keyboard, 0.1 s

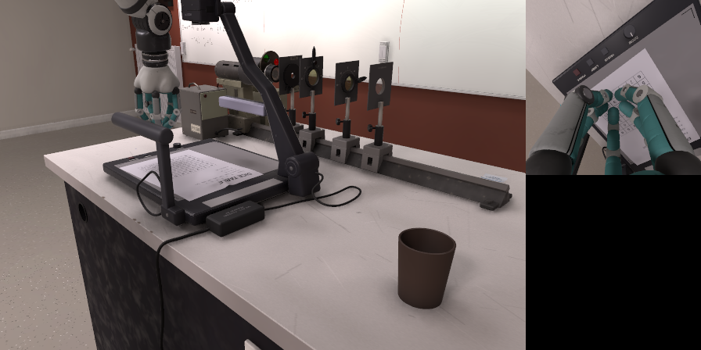R -264 244 1048, -6 99 14, 68 14 -72, 16, tips 0 -15 147, 16 -6 147, 10 14 147, -10 13 147, -15 -5 147. Camera 379, -1 35 94, 100 2 0

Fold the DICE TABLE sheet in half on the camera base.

> x11 thumb 0 1 0
